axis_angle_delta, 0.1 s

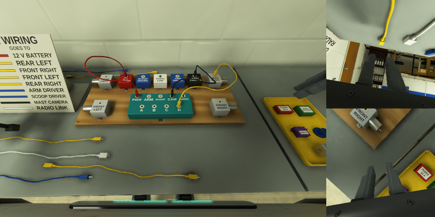R 363 -395 201, 16 26 -95, 84 -54 0, 21. L 296 675 64, 1 82 -57, -100 1 1, 21. Base. Head 0 53. Camera 114 0 450, 60 0 -80, 0 -100 0

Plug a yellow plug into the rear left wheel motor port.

right position: 0.0 0.0 0.0
left position: 0.0 0.3 -0.8; rotation: -0.75 -0.56 -0.36 0.3
base: 0.0 0.0 0.0
head: 0.0 -0.1
